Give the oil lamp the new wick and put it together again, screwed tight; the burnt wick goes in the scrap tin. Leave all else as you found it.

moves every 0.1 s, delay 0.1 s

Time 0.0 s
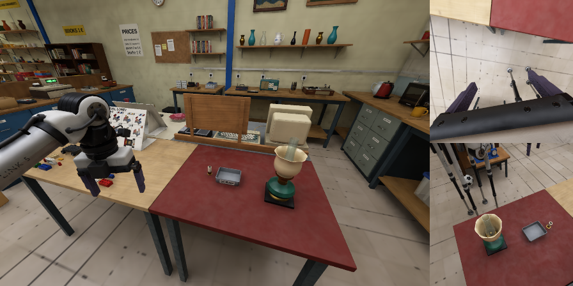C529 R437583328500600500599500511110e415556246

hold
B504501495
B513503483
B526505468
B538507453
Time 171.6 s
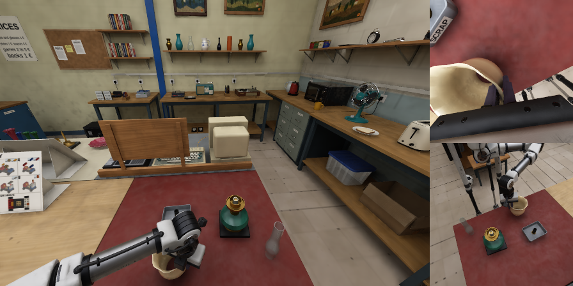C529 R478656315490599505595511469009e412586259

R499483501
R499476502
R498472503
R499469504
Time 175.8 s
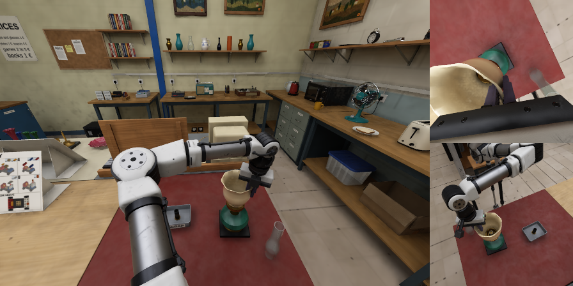C529 R536618358490599505595512472009e459558321

R499501499
R499501499
R499501499
R499502498
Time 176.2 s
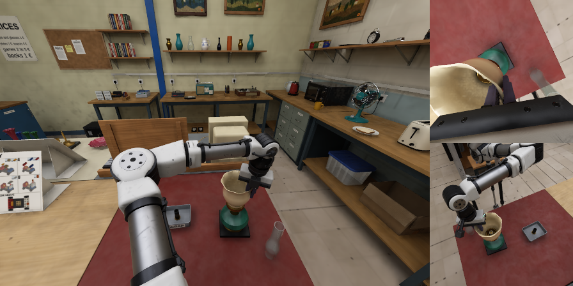C529 R536619357490599506595512472009e458558321

R499502499
R500502499
R501502499
R501502500
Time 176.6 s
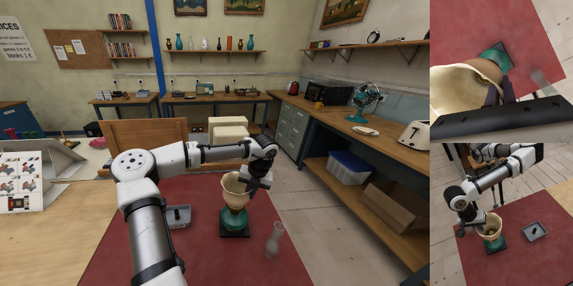C529 R536620357490599505595512472009e458559321

R500501500
hold
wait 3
R500500500
R500501500
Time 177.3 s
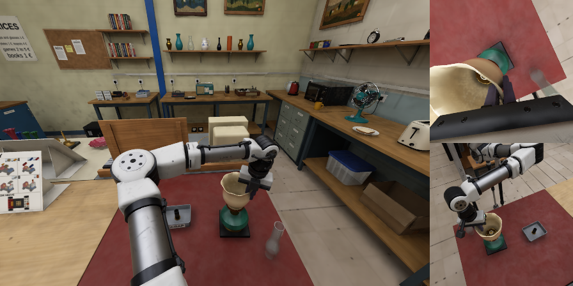C529 R536621357490599505595512472009e458559321

R500503500
R500503500
R500502500
R500501500
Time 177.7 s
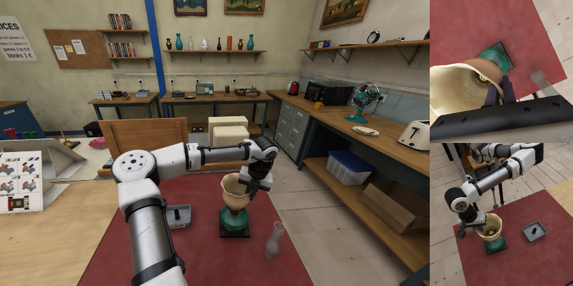C529 R536622357490599505595511472009e458560321

R500501500
hold
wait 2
R499500500500500500522
hold
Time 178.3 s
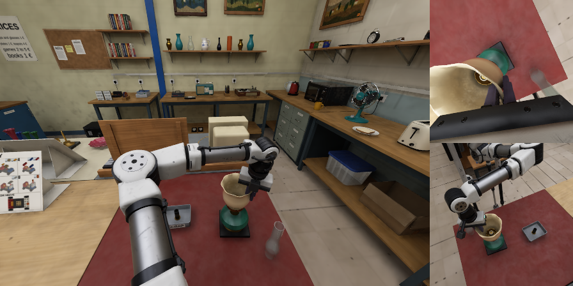C529 R536622357489599505595512472009e458560321

hold
hold
hold
hold
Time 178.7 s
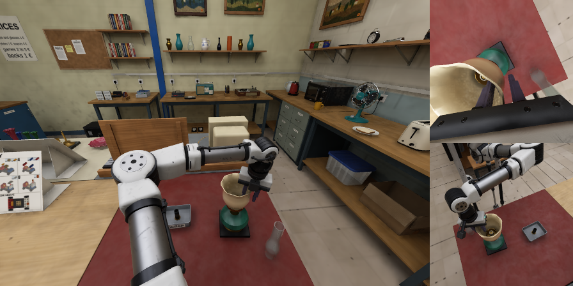C529 R536622357489599505595512472031e458560321

R501499500
R501495500
R501490499
R502483499e502490497
R502479499
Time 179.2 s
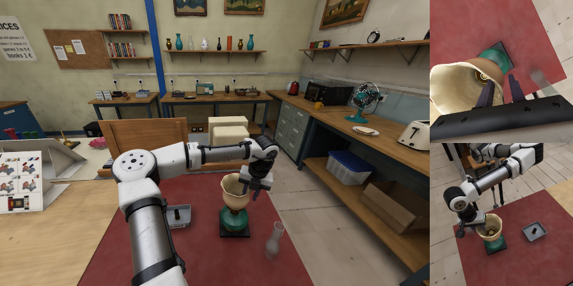C529 R536619357489599506595512472031e458558321

R502476498
R502474498500500500505
R502474499e503487497
R501476499
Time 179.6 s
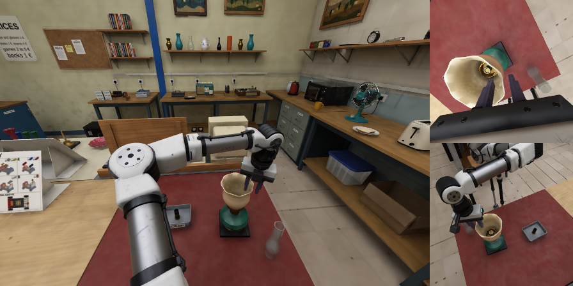C529 R537608356489599506595512472031e460552319

R501482500
R501488499499500500497
R501494499
R501498500
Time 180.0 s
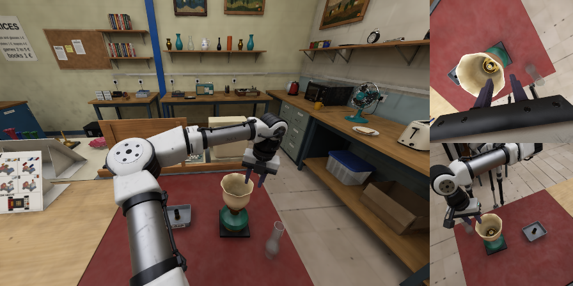C529 R538601356489599505595512472036e460551319

hold
hold
hold
hold
R505500494500497499504
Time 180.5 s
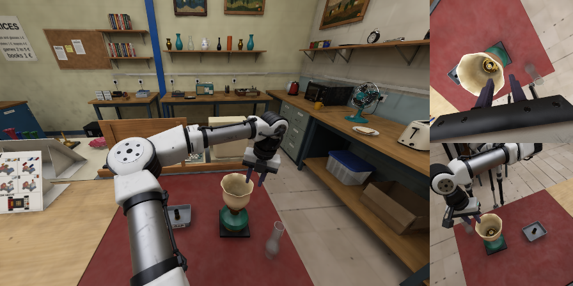C529 R538601356489599505595512472033e461550319

R510500486500493498511
R515502477499490496500e502495499
R518504471498488495519
R521505470498487495500e503510506
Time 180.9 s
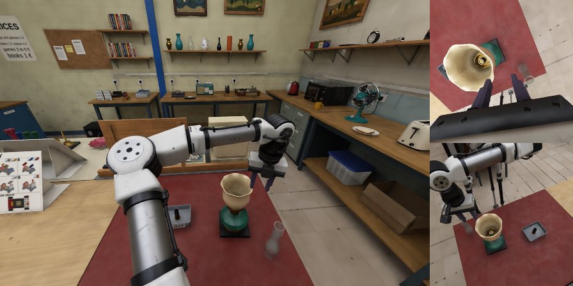C529 R544602347494600503599506485052e461549319

R523506471498487495505e506516510
R522508475498488496500
R518510479499490497500
R514514483500492498500
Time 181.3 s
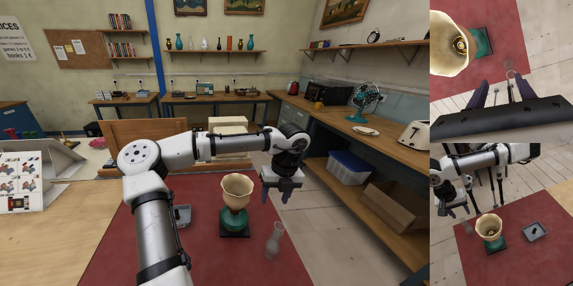C529 R552605337499600500600501501057e463553321

R510518487500494499504
R508520490499495500500
R506519492499496500500
R504516495500498500500
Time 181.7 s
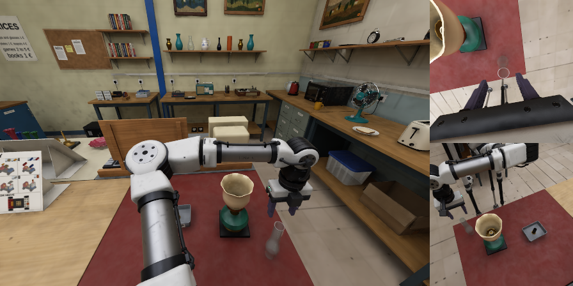C529 R556612331500600500599500510061e466555323

R502514498
R500513500e500503501
R499511501
R499508501
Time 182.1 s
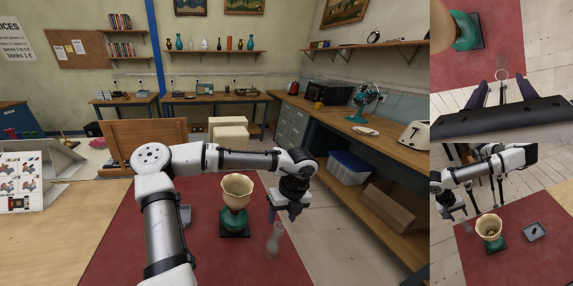C529 R557618331500600500599500511061e467557325

R500506500
hold
hold
hold
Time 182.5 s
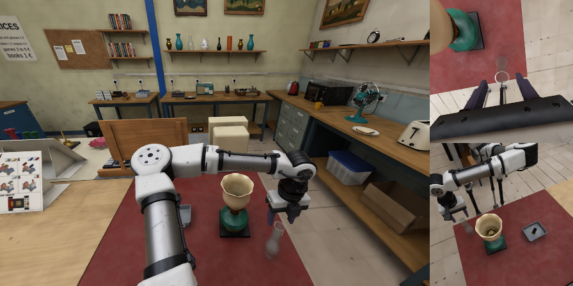C529 R557621331500600500599500511061e467558325

R500504500500500500503
R500509500500500500497
R500514500
R500518500
R501519499
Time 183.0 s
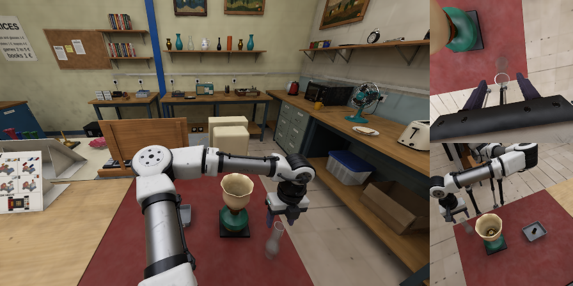C529 R557625331500600500599500511061e467561326

R501520500500500500496e502506502
R500520501
R500519501
R500515500
